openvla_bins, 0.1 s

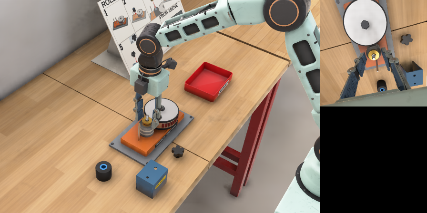R -39 33 1346, -6 74 67, 83 41 -38, 46. Base. Camera 1890, 7 -74 -67

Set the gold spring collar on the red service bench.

128 128 128 128 128 128 86 128 128 128
